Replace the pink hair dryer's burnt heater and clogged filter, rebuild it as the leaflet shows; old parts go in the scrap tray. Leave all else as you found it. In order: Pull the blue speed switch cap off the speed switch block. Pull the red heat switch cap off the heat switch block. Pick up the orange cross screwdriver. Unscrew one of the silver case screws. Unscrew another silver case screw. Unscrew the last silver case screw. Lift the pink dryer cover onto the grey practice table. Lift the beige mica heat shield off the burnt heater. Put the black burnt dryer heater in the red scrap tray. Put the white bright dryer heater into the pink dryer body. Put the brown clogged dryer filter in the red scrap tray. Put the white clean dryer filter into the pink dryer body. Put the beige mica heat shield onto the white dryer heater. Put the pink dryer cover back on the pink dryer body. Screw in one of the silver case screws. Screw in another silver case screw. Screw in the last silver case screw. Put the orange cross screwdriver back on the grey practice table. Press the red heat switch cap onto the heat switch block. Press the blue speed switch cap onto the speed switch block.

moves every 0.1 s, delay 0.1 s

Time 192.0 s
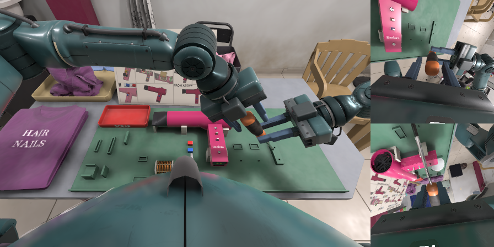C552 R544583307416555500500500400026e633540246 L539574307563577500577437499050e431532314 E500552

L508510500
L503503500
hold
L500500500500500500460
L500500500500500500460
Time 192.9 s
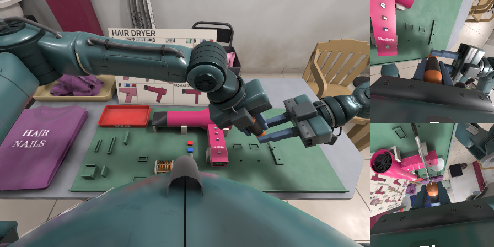C552 R544583307416555500500500400026e633540246 L543578307564577500577436499029e433533314 E500552

L500500500
hold
hold
R500500500500500500519
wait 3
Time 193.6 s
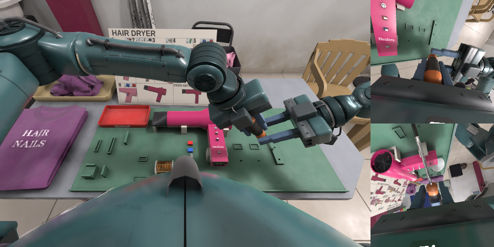C552 R544583307416555500500500400043e633540246 L542578307563577500577437499029e433533314 E500552

hold
hold
R506496500
R517489500
R524486500501501501460
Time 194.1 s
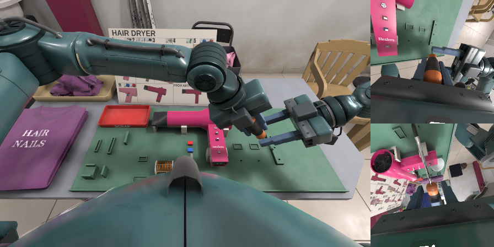C552 R546581307416555500500500400045e633539244 L543578307563577500577437499029e433533314 E500552

R527489500501502501460
R522498500500504502460 L497497500502503504500
R514508501500507503500 L492492500504510512500
R508516501500509503500 L489488500505515517500e515474499
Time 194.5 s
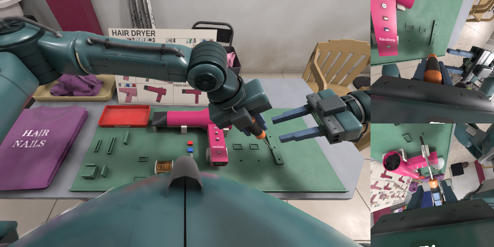C552 R557579308415552506493501400045e634536237 L541576307557582499582443492029e435530314 E500552

R506518501500509503500 L488486499506517519500e520473498
R505519501500508503463 L487486499506517520500e522476497
R503519502501509503500 L487486499506517520500e523477495
R497519503501509503500 L487486500506517519500e524478494
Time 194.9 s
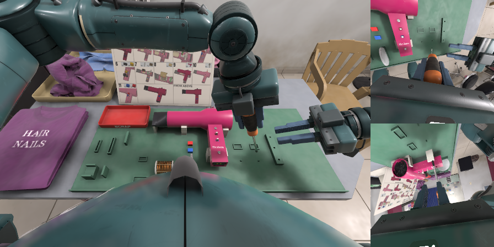C552 R559588308414548518480501402009e634535233 L535570307530595495589470466029e444519313 E500552

R489517503500507502500 L486486501506517519500e524477492
R477516505500504501500 L486487502506520517500
R462514506 L486490502506525514500
R452511507 L485495502505532509500
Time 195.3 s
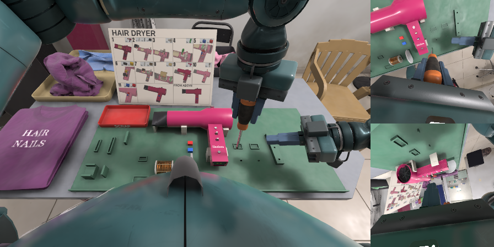C552 R549594310414546524474500404000e634538240 L529564308504600499579497438029e452512310 E500552

R449509508 L484501501502542504500e494506503
R456509507 L487508500500537501500e490508504
R466510505 L494513500500519500500
R479511503 L499513500
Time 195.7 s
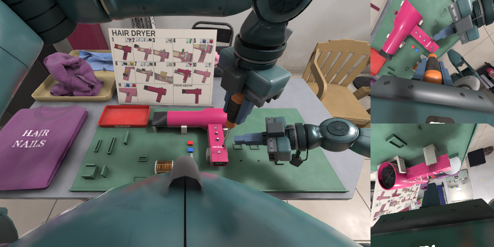C552 R532598313414546523474500403000e631547254 L524567308499600500543500410029e450515311 E500552

R490512501
R497513500 L500501499
R499513500
R500510500
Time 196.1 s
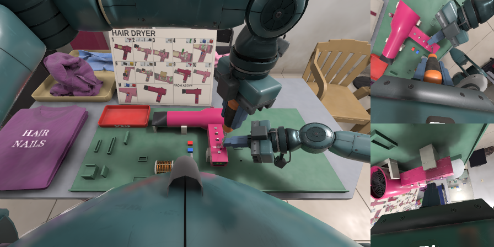C552 R527604314414546524474501404000e630550258 L524569308499600500542501409029e450516311 E500552

hold
hold
L499508500501500500500
L498515499501496500500
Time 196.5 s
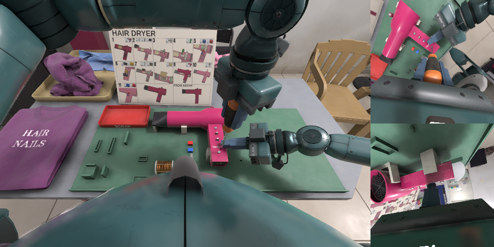C552 R527604314414545524474501404000e630551258 L524569308500600501542501409029e450516312 E500552

L499512499501475500500
L501504500500453500500e501493498
L501503500500443500500e501489497
L501503500500441500500
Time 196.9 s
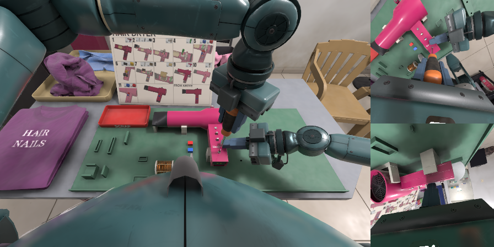C552 R527605314414545524473501404000e630551258 L524573308500600502584501446029e450514311 E500552

L501503500500440500500e502489496
L501503501500440500500
L501502501500440500500e502488495
Re500497502 L501502501500440500500
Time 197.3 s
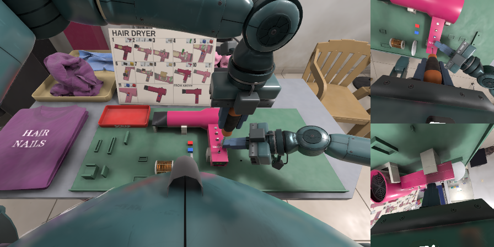C552 R527604314414545524473501404000e630551258 L524573307499600502595500532029e451509309 E500552

L501502501500441500500
L501502501500441499500e503486494
L501502501500440499500
L501502502500440500500e504485492
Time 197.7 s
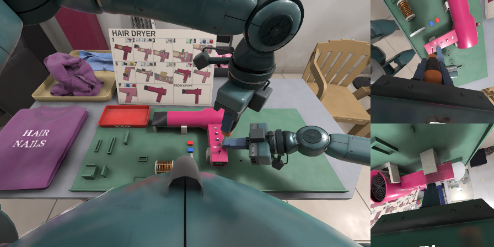C552 R527605314414545524473501404000e630550259 L525573308500600501546499589029e452504307 E500552

L501502502500440500500
L500502502500441500500e505484490
L500502502500441499500
L500502502501440499500e506482488
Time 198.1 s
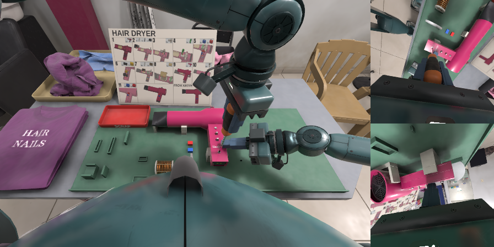C552 R527604314414545524473501404000e630550259 L525573308499600501460499592029e453497303 E500552

L500502501501440500500
L500502501501441500500e509481485
L500502501500441500500
L499502501500440499500e510482483
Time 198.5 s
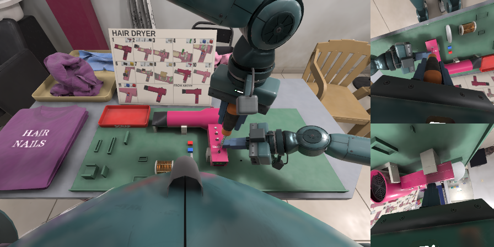C552 R527604314414545524473501404000e630550259 L524573308499600501404499527029e456490297 E500552

L499502501501440499500e508486487
L500501500501445500500e504494494
L500498501500465500500e499499499
L500495501500491500500
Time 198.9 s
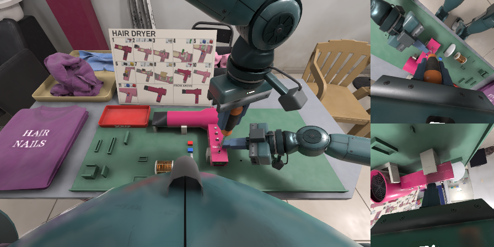C552 R527604314414545524473501404000e629550259 L524572308499600501416500446029e458486294 E500552

L501495501501522500500
L501498500501547500500
L501500501500557500500
L501500501500558501500e493519515
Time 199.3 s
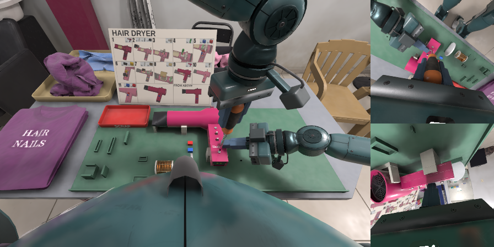C552 R527604314414545524473501404000e630550259 L524571308500600502401500488029e454492299 E500552

L501500500500559501500
L501500499500559501500e496516511
L501500500500559501500
L501500500500559500500e497515509
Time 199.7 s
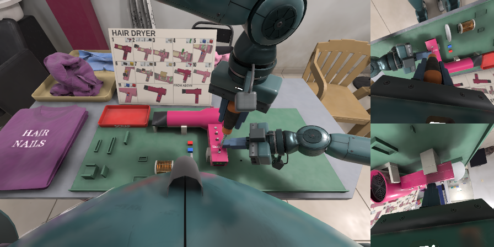C552 R527604314414545524473501404000e630550259 L524571308499600502427498569029e452499304 E500552

L500500499500559500500
L500500499500559501500e497514507
L500500499500559501500
L500500499500559500500e498513506
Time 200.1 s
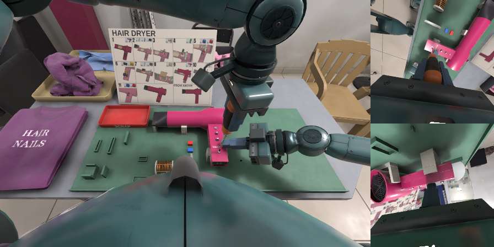C552 R527604314414545524473501404000e630550259 L525571308499600501507499600029e451506308 E500552

L500500499500559500500
L500500499501560500500e499512505
L499501500501560501500
L499500500500559501500e499511504
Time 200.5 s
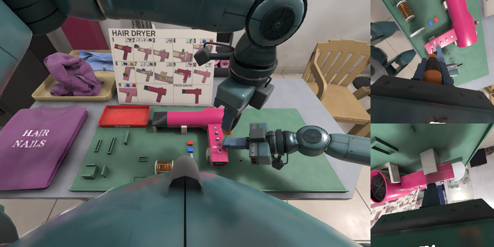C552 R527605314414545524473501404000e630550259 L525571307500600502582499557029e450512310 E500552

L500500500500559500500
L499500500500559500500e498510503
L499500500500559500500
L499500501500559500500e500508502
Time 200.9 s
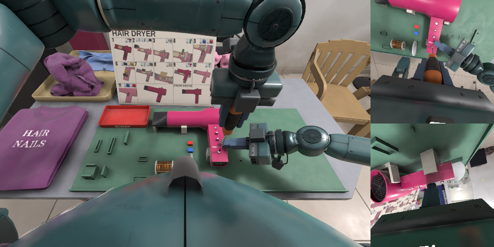C552 R527604314414545524473501404000e630550259 L524571307500600502593501463029e450516312 E500552

L500500501500559500500
L499500501500555500500
L500500500500535500500
L500500500500513500500
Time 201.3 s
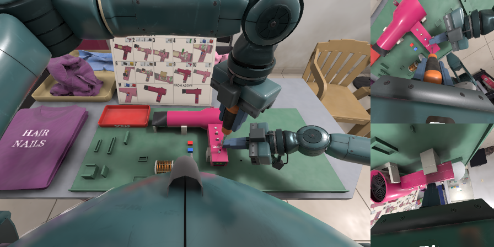C552 R527604314414545524473501404000e630550259 L524571308500600501547501412029e449520313 E500552

hold
hold
L500504500500500500500
L499507500500496500500
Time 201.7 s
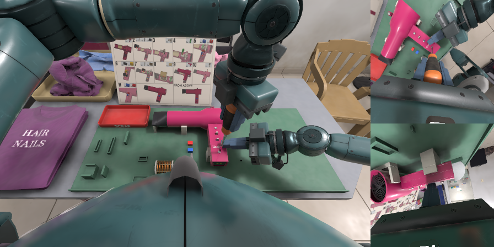C552 R527604314414545524473501404000e630550259 L524572308500600501543501410029e449521313 E500552

L500505500500476500500e500496499
L501502499500454500500e501491498
L501502499500443500500
L501502499500440500500e501491498
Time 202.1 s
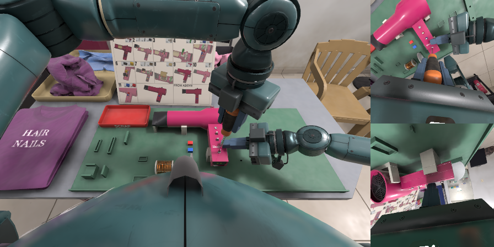C552 R527604314414545524473501404000e630550259 L524573307500600502584501446029e450518312 E500552

L501502500500440500500
L501502500499440500500e501490497
L501502500499440500500
L501502500500440500500e502488496
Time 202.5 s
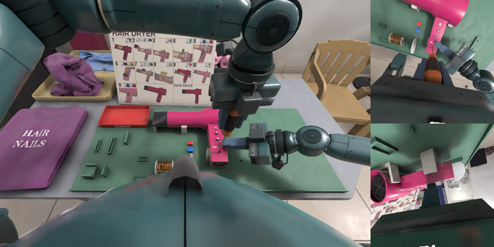C552 R527604314414545524473501404000e630550259 L524573307500600502595500531029e450514311 E500552

L502502501500440500500
L501502501499440500500e502487495
L501502501499440499500
L501502501500440499500
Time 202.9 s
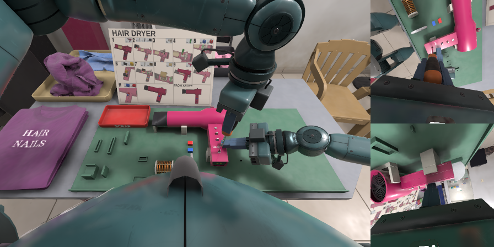C552 R527604314414545524474501404000e630550259 L525572308500600502526498597029e451508309 E500552

L501502501500440500500e503486494
L501502502500440500500
L500502502500440499500e503485492
L500502502500440499500
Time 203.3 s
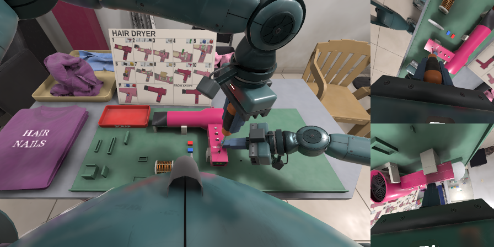C552 R527604314414545524473501404000e630550259 L525572308499600501442498581029e452502306 E500552

L500502502500440499500e504484491
L500502501500440499500
L499502501500440499500e505482489
L499502501500440499500
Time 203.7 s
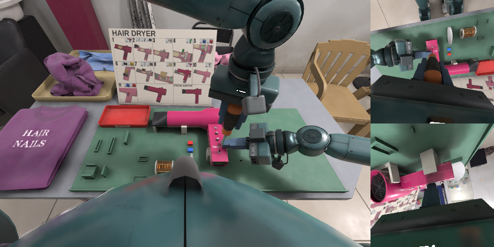C552 R527605314414545524474501404000e630550259 L524573308500600501400500506029e454496302 E500552

L500502501500440500500e507482486
L500501500501444500500
L500498500501464500500
L500495501501490499500
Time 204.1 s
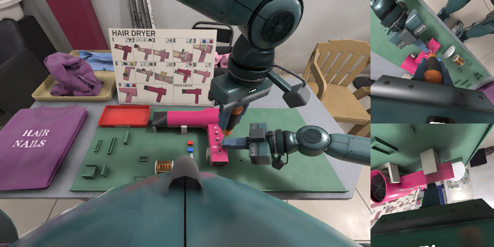C552 R527604314414545524474501404000e629550259 L524572308499600501416500446029e456489297 E500552

L501495502500522500500
L501498501500547501500e495512510
L501500500500557501500
L501500500500559500500e494516512
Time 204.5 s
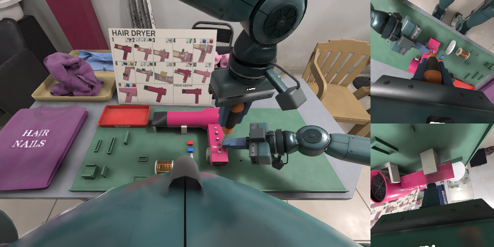C552 R527604314414545524473501404000e629550259 L524571308499600502400499509029e454493301 E500552

L501500499500559500500
L501500499500559501500
L501500499500559501500e497516509
L501500500500559500500
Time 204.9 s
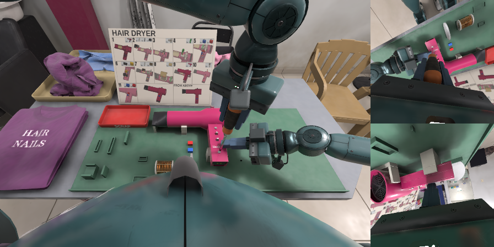C552 R527604314414545524473501404000e630550259 L525571308500600502444498583029e452501305 E500552

L500500499500559500500e497514507
L500500499500559501500
L500500499501559501500e499513506
L500500499500559500500
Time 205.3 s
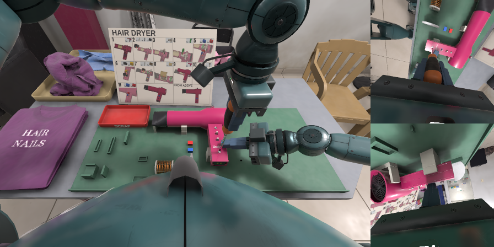C552 R527604314414545524473501404000e630550258 L525571308499600502518498598029e451507308 E500552

L499500499500560500500e498511505
L499501499500559500500
L499500499500559500500e499511504
L499500500500559500500
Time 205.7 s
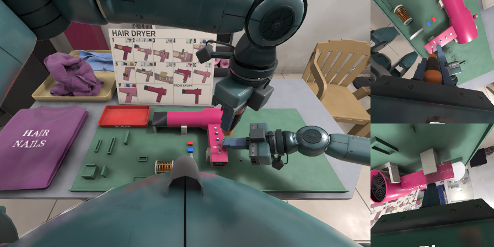C552 R527605314414545524473501404000e629550259 L524571307500600501587500549029e450513311 E500552

L499500501501559501500e499510503
L499500500501560500500
L499500500500560500500e500508502
L499500501500559500500
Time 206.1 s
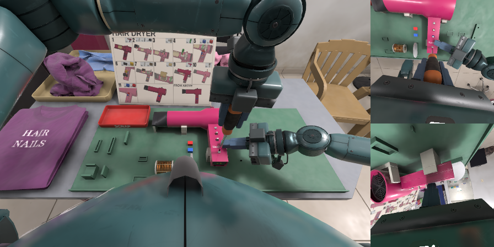C552 R527604314414545524473501404000e630550259 L524571307500600502588501453029e450517312 E500552

L499500501500559500500
L500500501500555500500e500508502
L500500501500535501500
hold
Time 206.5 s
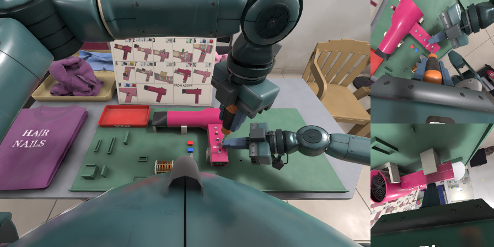C552 R527604314414545524473501404000e630550259 L524571308499600501544501410029e450520313 E500552

L500500500500502500500
hold
L500501501
L501504501
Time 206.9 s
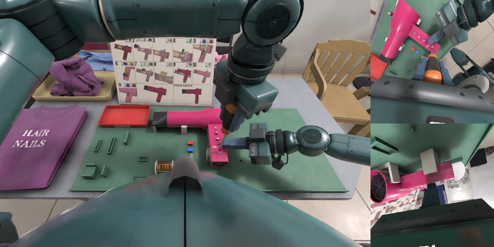C552 R527604314414545524473501404000e630550259 L524571308499600501542502409029e450521313 E500552

L501506500500496500500
L501505500500476500500
L501502500500453500500e499495499
L501502500500442499500
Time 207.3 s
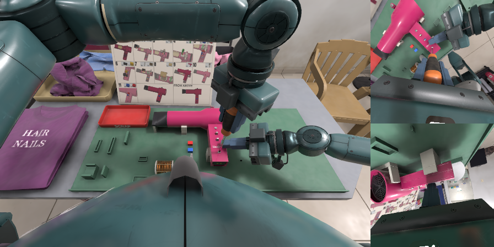C552 R527605314414545524473501404000e630550259 L524572308499600501578501438029e450520313 E500552

L501502500500441500500e499491498
L501502500500440500500
L501502500500440500500e501489497
L501502500500440500500
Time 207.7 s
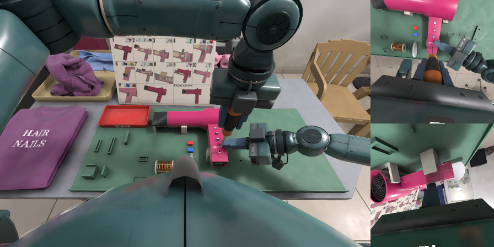C552 R527605314414545524473501404000e630550259 L524572307499600502600500510029e450516312 E500552

L501502501500440500500e502488496
L501502501500440500500
L501502501500440499500
L500502501500440499500e501488496
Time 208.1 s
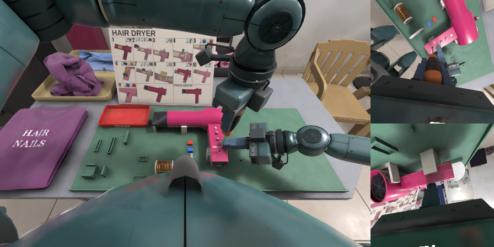C552 R527604314414545524474501404000e630550259 L525572307500600502546499589029e451512310 E500552

L500502502500440499500
L501502502500440500500e502486494
L501502502500440500500
L500502501500440500500e502485493
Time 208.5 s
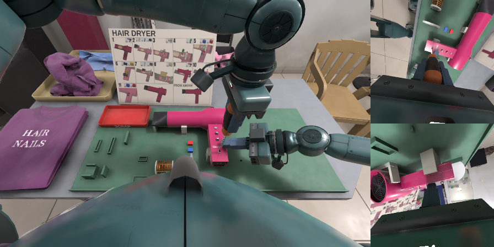C552 R527604314414545524473501404000e630550259 L525572308499600502460498592029e451506308 E500552

L499502501500440499500
L499502501500440499500e503484492
L500502501500440500500
L500502501500440500500e505483489
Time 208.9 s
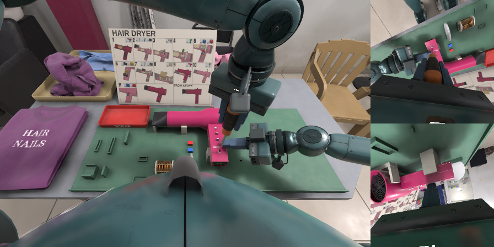C552 R527605314414545524473501404000e630550259 L524572308499600501404499527029e453499304 E500552

L499502501500440499500
L499502501500440499500e505482488
L500501501500444499500
L500498500501465500500
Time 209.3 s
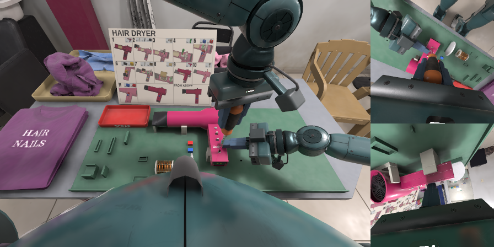C552 R527605314414545524474501404000e630550259 L524572308500600501411500454029e455492300 E500552

L501495500501491500500
L501495501501522500500
L500498501500546500500e494512509
L501500501500557500500
